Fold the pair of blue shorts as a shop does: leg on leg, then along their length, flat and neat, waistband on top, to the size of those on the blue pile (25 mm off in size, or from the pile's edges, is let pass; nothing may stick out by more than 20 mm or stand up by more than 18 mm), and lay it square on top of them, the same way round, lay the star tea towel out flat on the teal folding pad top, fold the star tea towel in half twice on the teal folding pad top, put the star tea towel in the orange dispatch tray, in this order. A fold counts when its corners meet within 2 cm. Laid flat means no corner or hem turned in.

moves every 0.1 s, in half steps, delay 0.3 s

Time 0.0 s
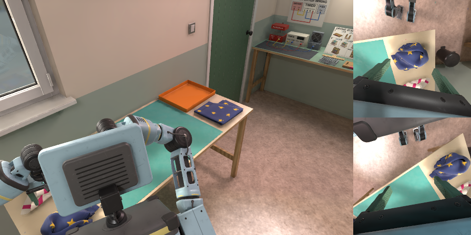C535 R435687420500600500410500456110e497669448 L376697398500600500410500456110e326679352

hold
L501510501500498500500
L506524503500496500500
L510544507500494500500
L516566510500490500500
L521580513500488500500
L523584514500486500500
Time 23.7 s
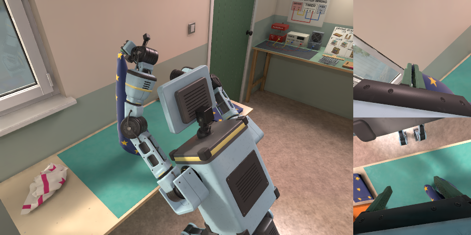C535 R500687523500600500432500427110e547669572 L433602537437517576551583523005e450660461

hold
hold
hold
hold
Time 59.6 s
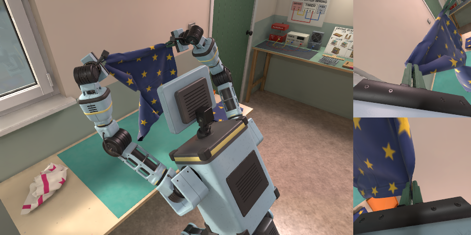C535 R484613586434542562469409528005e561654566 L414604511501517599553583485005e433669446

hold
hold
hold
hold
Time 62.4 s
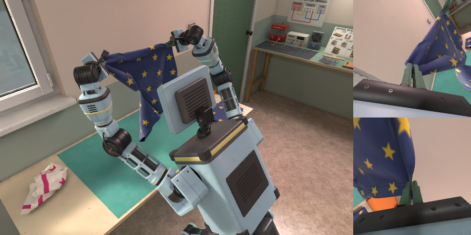C535 R484613586434542562469409528005e561654566 L414604511501517599553583485005e433669446

hold
hold
hold
hold
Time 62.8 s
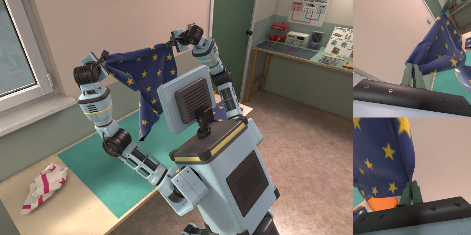C535 R484613586434542562469409528005e561654566 L414604511501517599553583485005e433669446

hold
hold
hold
hold
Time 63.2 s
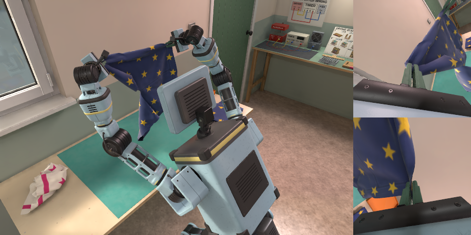C535 R484613586434542562469409528005e561654566 L414604511501517599553583485005e433669446

hold
hold
hold
hold
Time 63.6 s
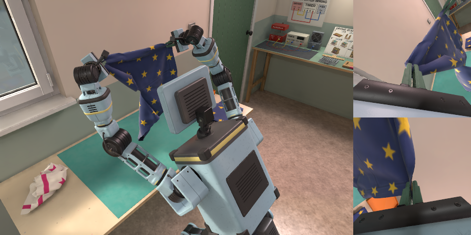C535 R484613586434542562469409528005e561654566 L414604511501517599553583485005e433669446

hold
hold
hold
hold
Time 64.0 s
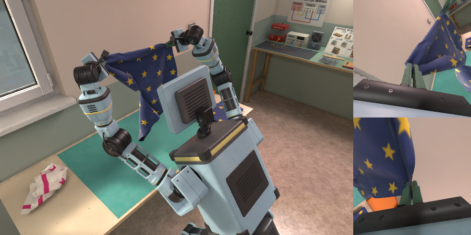C535 R484613586434542562469409528005e561654566 L414604511501517599553583485005e433669446

hold
hold
B504500500
B515500499
B531500498
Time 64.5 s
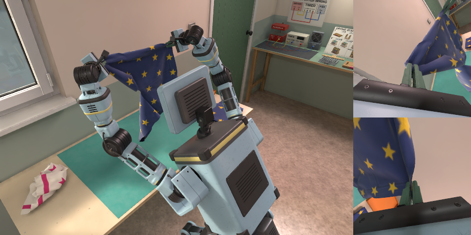C535 R484613586434542562469409528005e561654566 L414604511501517599553583485005e433669446

B545501497
B554501497
B557501497
R501498499 B554500497
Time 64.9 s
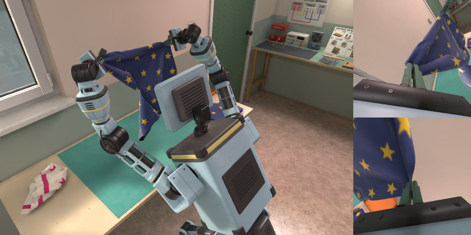C535 R479612591434542563469409528005e557654570 L410603516501516599553584485005e428669450

B545500497
B531500498
B515500499
L507494490
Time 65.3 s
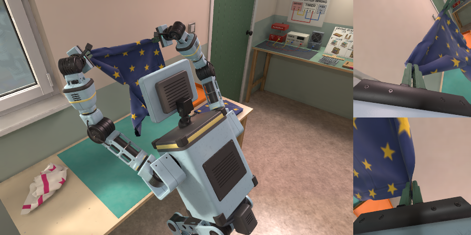C535 R461613609435542563469409529005e540654585 L391604535503517599553583484005e411669467

hold
hold
hold
hold
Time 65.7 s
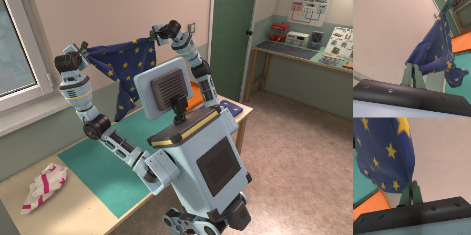C535 R458613613435542563469409529004e534654591 L387604539503517599553583484005e404669474

hold
hold
hold
hold
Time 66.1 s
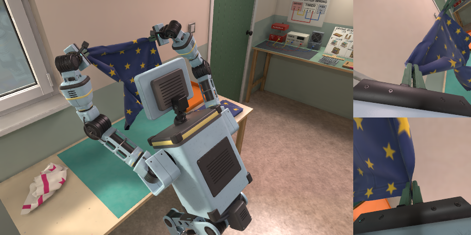C535 R458613613435542563469409529005e535654591 L387604539503517599553583484005e405669473

L500500500
R500500500
R496502504501500501500 L494502503500498500500
R486506511503500503500 L485506510500494500500
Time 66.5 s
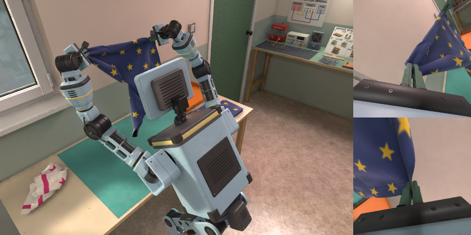C535 R458613613435542563469409529005e534654591 L387604539503517599553583484005e405669473

R473512527506500506500 L471512524500488500500
R462520541509500508500e482534527 L459516536500484500500
R457524544510500510500 L452518540500480500500
R452524543511500511500 L449520540500478500500
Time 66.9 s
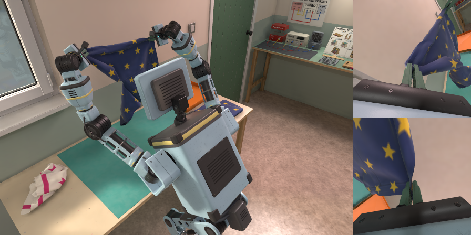C535 R456613614434540564471408528005e534655592 L385605541500516599554583486005e405669474

R452520540511500511500 L449522537500478500500
R452520540510498513500 L449522537500478500500
R452522543510498513500 L451520536500480500500
R452524546511500511500 L452520537499480501500
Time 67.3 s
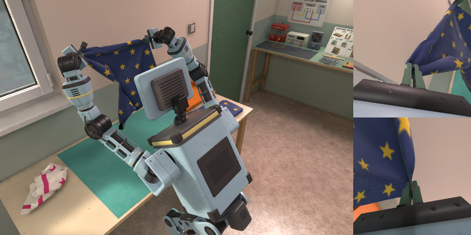C535 R446618623432531566477405521005e530661597 L376609549487517598555583493005e405671476

R452522543511500511500 L452518534500478503500
R452518540509498511500 L451518533501478501500
R469532529506500508500 L465530522500484500500
R492550511501500501500e506540528 L489550506
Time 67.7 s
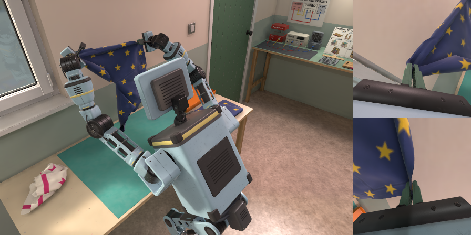C535 R436623632429520568485402513005e527668600 L365613557473517595555583501005e405672479

R506564500499500499500 L507564493500496500500
R508568497497500497500 L515566487
R513560493497500497500e528528522 L518556484494504506500e469560480
R517544486496500496500 L520542483489510514500
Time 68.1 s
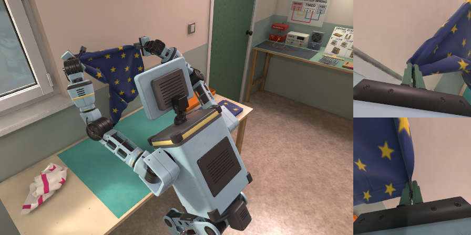C535 R431631636428516568488401510005e525674604 L361621561465517592555583506005e403678482

R521534481496500496500 L520532480485514519500
R522530480496500496500 L520526477485516519500
R522532483494500494500 L520530477483516520500
R520532483494502494500 L520530477483514520500
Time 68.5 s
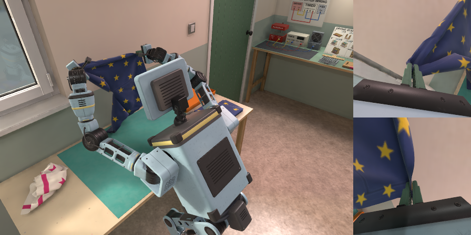C535 R433642633428519567486402512005e530681609 L365632558468519593550587500005e396692478

R520532483496502496500 L520530477483514520500
R520532483496500496500 L520532477483516520500
R521532484494500497500 L521530479485516519500
R522532483494500497500 L521528479485516519500
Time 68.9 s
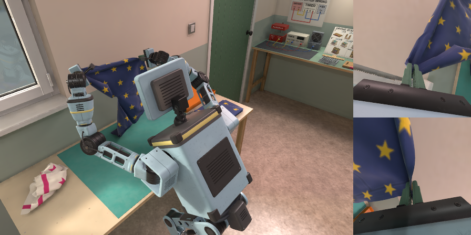C535 R437649629429523567483403515005e534683611 L369638554475526593536592484005e394695475

R522530483494500494500 L520530477485516521500
R522530483 L518532476485516521500
R521532484496500496500 L521532476483516520500
R520534483494500494500 L521532476483516520500
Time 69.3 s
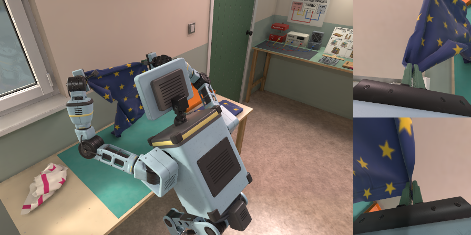C535 R442655626430527566480404518005e537686613 L374645549482533593521593471005e392698472

R520532483494502494500 L521532476483514520500
R520532480496502496500 L521530476483514520500
R520532480496500496500 L521530476483516520500
R518530481494500494500 L521532479485516519500
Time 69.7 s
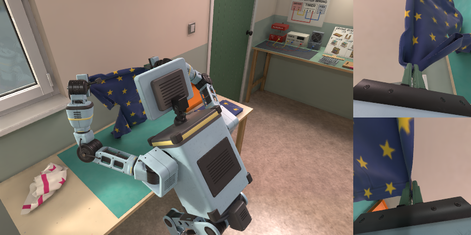C535 R446662622431531565477405521005e541688615 L378651545488541590503591459005e390701468

R517530483494500494500e516502504 L520532480485516519500
R518528484496500496500 L517532480483516520500e494500475
R520526486496500496500 L517528483483516520500e494492469
R515524487 L517524483485516519500
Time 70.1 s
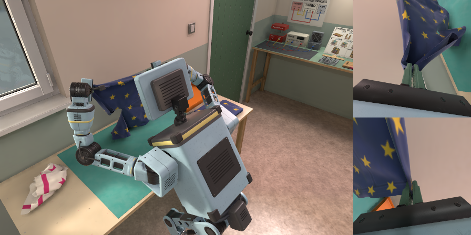C535 R450668618432536564474407524005e543690616 L383658540491549587486585450005e389703465

R513518487497500497500e504506501 L517520483485516519500e497488477
R511518489 L515520484485516519500e497484469
R513518487499500496500e508498500 L517520486485516519500e498482470
R514520486496500496500 L517520486485516519500e500482472
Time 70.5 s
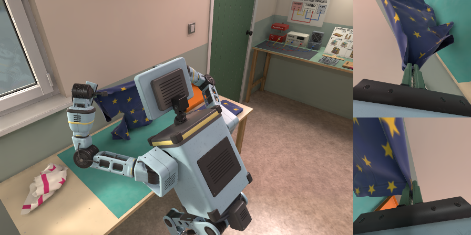C535 R453673615433539563472408526004e546691617 L386664537493558581468576443005e388702460

R514522486496500496500 L515524487483514520500
R514516489497500497500 L515518487486516520500e501486484
R514518489 L514522486486516520500e501482476
R514518489497500497500 L513522484485516519500e501482473
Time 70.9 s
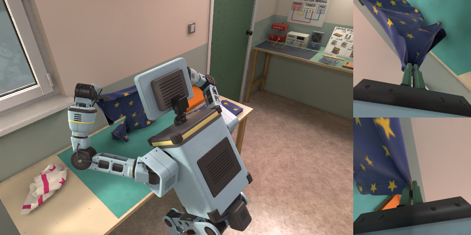C535 R456678612434542562469409529004e548692617 L390668534494566575451563440005e388699454

R514518489497500497500 L514520483485514519500e503480475
R514522489496502496500 L514522483485514519500
R513522487 L513522484485516519500e503488483
R511518489497500497500 L513522484485516519500e504484479
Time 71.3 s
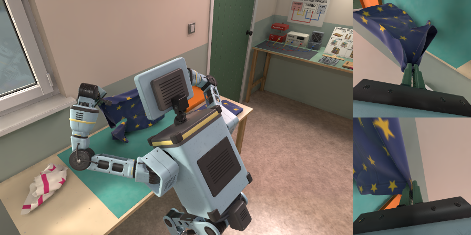C535 R459681610434544561468410530004e549692617 L393673531492573568436548440005e388696450

R511518489497500497500 L513520484486516520500
R513516487497500497500 L514518486486516520500e504486487
R514518486499500496500 L514518486485514519500e506480486
R514520489497500497500 L513518484485514519500
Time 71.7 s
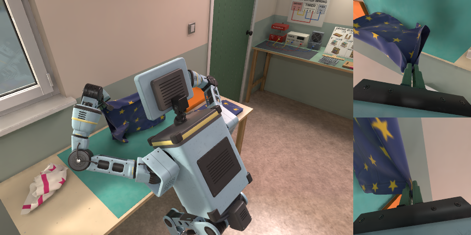C535 R461686607436547560466412533004e551694618 L396678527489579560424532444005e389693445

R513518487497500497500 L513520484485516519500
R513518487496500496500 L510520484483516520500
R513518484 L511520486483514520500e504488490
R513518487497500497500 L514518486486514520500e507480482
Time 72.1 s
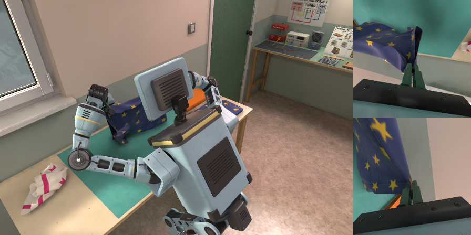C535 R464690605437550559464413534004e552694618 L399682524484583553414515450005e390690443

R513520487497500497500 L515518484486516520500
R514520489497500497500 L514518486485516519500
R514522489499500496500 L513520487485516519500
R513518487499500496500 L511520489485516519500
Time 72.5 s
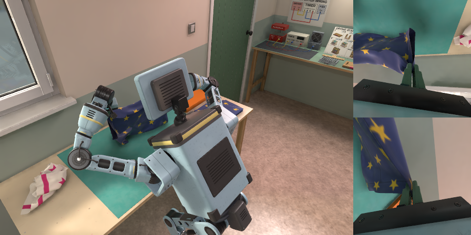C535 R467694602438553558462415536004e553695618 L401686521477586546409496460005e390688441

R513518487496500496500 L511518486485514519500e503492500
R513518490e511498500 L511516486485514519500
R511514491497500497500 L510514487487512516500
R507510493 L507510493492510511500e503494494
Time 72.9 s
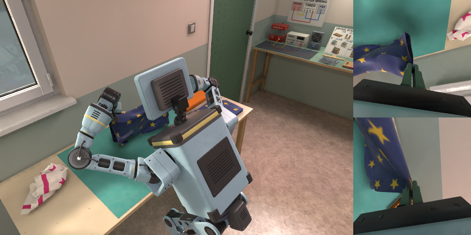C535 R470698599439555557460417537004e553696619 L404691519470587539406480472005e391687441

L504506496494506506500
L501502499
hold
L500500500
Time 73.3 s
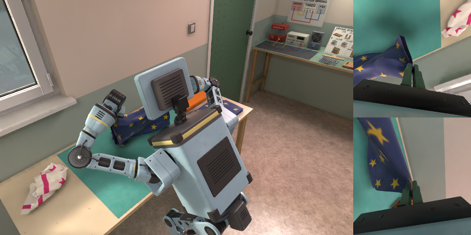C535 R472702597440557556458418539004e555697619 L406693516464587534407468482005e391685441

hold
hold
hold
hold
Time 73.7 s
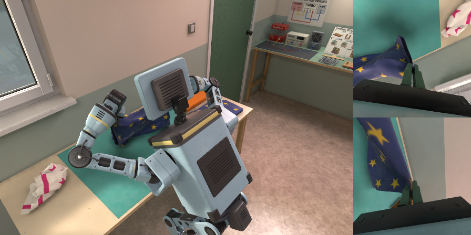C535 R472701597440557556458418539004e555697619 L406693516464587534407468483005e391685441

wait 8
R499500501 L499500501 B499500500
R496500504 L496500504 B497500500
R494500506 L494500506 B496500500
R494500506 L493498507 B495500500
R492500509 L492498509 B494500500
R490500513 L489500511 B492500500
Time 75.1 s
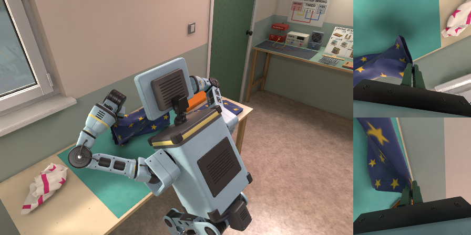C535 R471701598440557556458418539004e555697618 L406694516464587534407468483005e392685441

R490498513 L489500511 B491500500
R487498513 L487500513 B490500501
R486498514 L485498516 B489500501
R483500517 L483500517 B488500500
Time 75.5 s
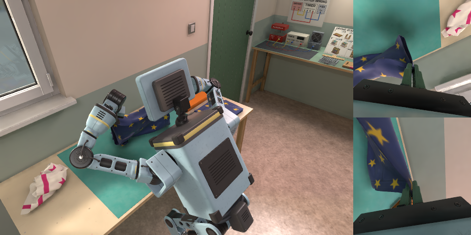C535 R471701598440557556458418539004e556698617 L406693517464587534407468483005e393685440

R483500517 L483500517 B488500500
R482500519e500498500 L482500519 B487500500
R480500520 L478498520e501498507 B486500501
R482498521 L479498521 B485500501
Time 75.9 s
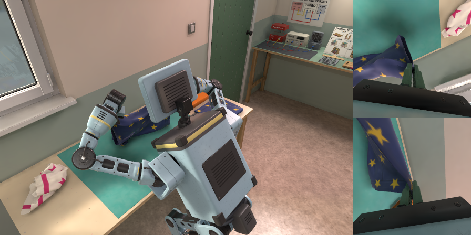C535 R472701598440557556458418539004e559698614 L406693516464587534407468482005e397686439

R480498520 L479496521 B484500500
R478500523 L478500523 B484500500
R476500524 L476500524 B484500500
R476498524 L476500524 B483500501
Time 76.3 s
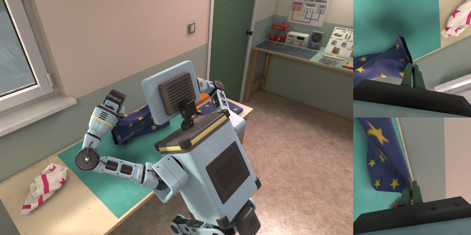C535 R471701598440557556458418539004e562698610 L406693516464587534407468482005e401686437

R478498523 L476500524 B483500501
R478498523 L476500524 B483500501
R478500526 L476500524 B483501500
R478502526 L476500524 B483501500
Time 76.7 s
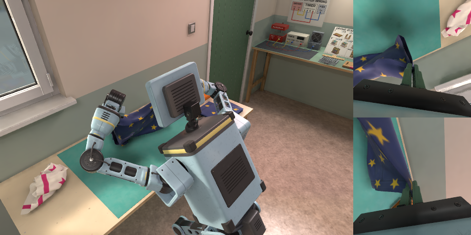C535 R471701598440557556458418539004e565699605 L406693517464587534407468482005e406686435

R478500523 L475498523 B483500500
R478498523 L476500524 B483500501
R478498526 L478500526e502496513 B483500501
R478500523500502500500 L478500523 B484500500
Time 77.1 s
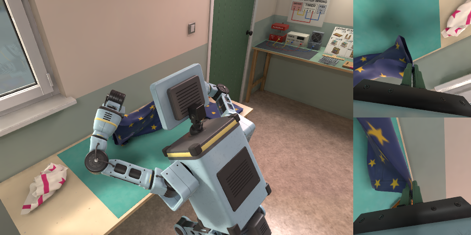C535 R471701598440557556458418539004e567700600 L405693516464587533407468482005e412686434

R478500520 L478500520 B485500500
R479502521 L479502521 B485500500
R480498523 L479498521 B486500501
R483498517 L482498519 B486500500
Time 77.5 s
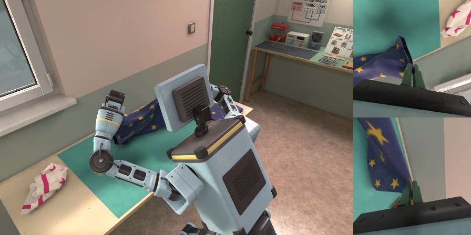C535 R471701598440557556458418539004e570700594 L406693516464587534407468482005e417685432

R482500516 L482500519501502501500 B487500500
R483500517 L483500517 B488500500
R486500517 L485498516 B490500501
R487500513 L486500514 B491500501
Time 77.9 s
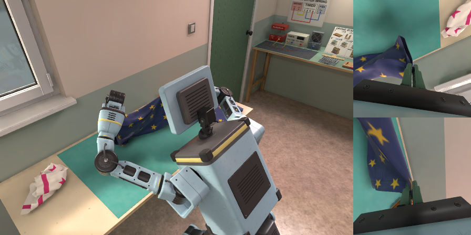C535 R471701598440558556458418539004e571700590 L406693516464587533407468482005e423686432

R489500511 L487500513 B491500500
R490498510 L490500510 B492500500
R493498510 L492498509 B493500500
R493498507 L493500507 B495500500
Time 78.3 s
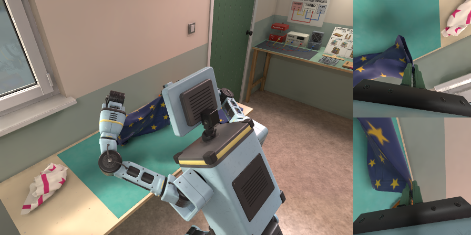C535 R471701598440558556458418539004e572701586 L405693516464587534407468482005e427686431

R494500506 L494500506 B496500500
R496500504 L496500504
B499500500
hold
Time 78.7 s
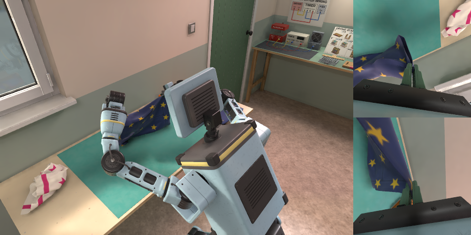C535 R472701598440558556458418539004e573701584 L406693516464587534407468482005e429685431

hold
R500498500
hold
hold
hold
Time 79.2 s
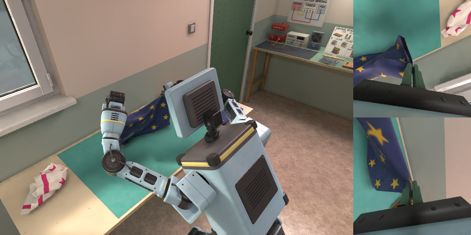C535 R471701598440557556458418539004e573701583 L406694516464587534407468482005e430685431

R500500500
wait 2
R507504496 L504504496
R513510490499500499500 L510510490499500499500
R525520480496500496500 L518522479497500497500
R537530471494500494500 L527532470496500496500
R542538469494500494500 L531538466496500496500
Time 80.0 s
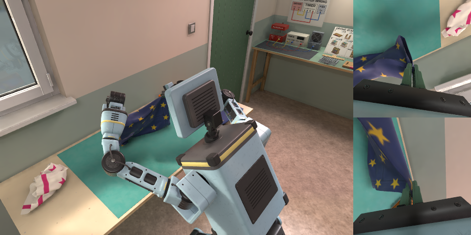C535 R472702597440558556458418539004e573701583 L406694516464587534407468482005e430686431

R542540469494500494500 L532540464496500496500
R541538467493500493500 L532542464496500496500
R539536466493500493500 L531542463494500494500
R539538466493500493500 L531542463494500494500
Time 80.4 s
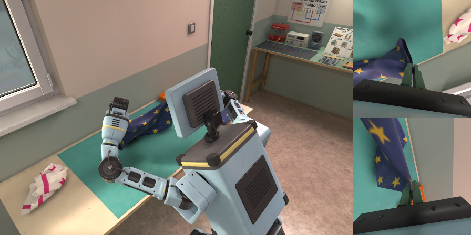C535 R480709591442562554455421542004e578703585 L412701510466588532406470483005e427689426

R539538466491500492500 L531542466494500494500e493516470
R538540467491500489500 L534542469494500494500
R534538469491500489500 L534542469494500494500
R534538469490502490500 L531546469494500494500
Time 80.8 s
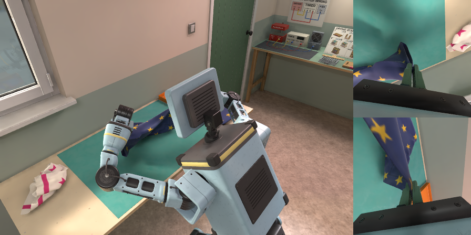C535 R488717584445567550451426546004e584706586 L419710502469591529405473484005e425695419

R535538470490500490500 L528546469494500494500
R535540470490500490500 L531546469493500493500
R534542471490500490500 L531546469493500493500
R534542469490500487500 L531548469494500494500e497516475
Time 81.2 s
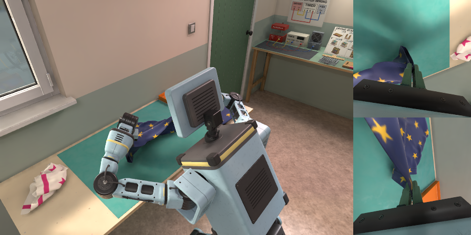C535 R496725577451574546446433551004e587708586 L426720495472593526404476485005e424698413

R535538470490500487500 L532548467494500494500
R535538470490500490500e513504498 L535548467494500494500
R535538470490500490500 L535550467496502493500
R531540469490500490500 L534550469496502493500
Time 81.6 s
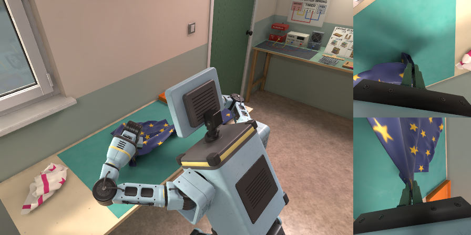C535 R503734571457581540441441555004e591711586 L432730489476595521403479485005e423703408

R527542467489500489500 L531546469494500494500
R528544469490500487500 L532548470493500493500
R529540470491500489500 L534550471493500493500e501514484
R529538473490500490500 L532552470493500493500
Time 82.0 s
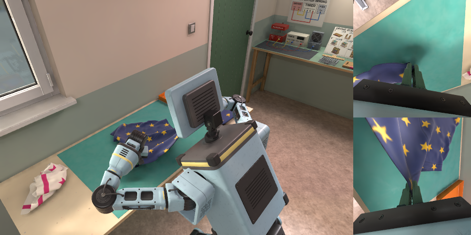C535 R510743564463586534437450559004e593713586 L440741482481596518402483487005e423707403

R531538474489500489500 L531550469494500494500
R531540471489500489500 L531550469494500494500
R528540471489500489500 L529548470493500493500
R529540470489500489500 L528548469493500493500
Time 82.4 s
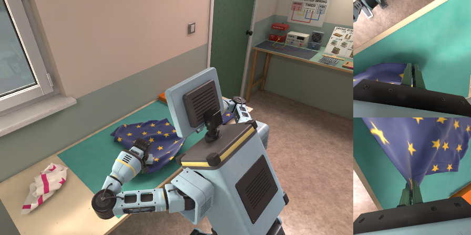C535 R517751558470591528433459562004e595716586 L447752475485598513402487487005e423711399

R531540469490500487500 L529548470493500493500
R527534473493500490500 L525538474494500492500
R521524481493500493500 L518528481496500493500
R513514490 L511516489
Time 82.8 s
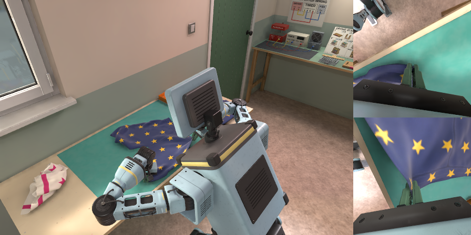C535 R523760552478595520430470565004e596719586 L453762469490599509401491487005e424716396

hold
hold
hold
hold
